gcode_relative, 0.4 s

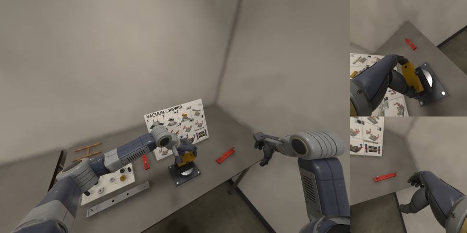R 392 -391 240, 0 0 -100, 92 -39 0, 72, tips 15 3 124, 21 91 125, 4 90 125, -13 91 121, -28 91 109. L 464 -85 132, 0 0 -100, -37 93 0, 92, tips 14 8 124, 24 -98 125, 6 -99 126, -11 -43 56, -22 -42 51. Base. Camera 120 -7 678, 79 -5 -61, -7 -100 0

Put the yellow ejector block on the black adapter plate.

T1 G91 G1 X0.0 Y0.0 Z0.0 A0.0 B0.0 C0.0 S72.0
T2 G91 G1 X0.0 Y-0.2 Z-3.8 A0.0 B0.0 C0.0 S76.9
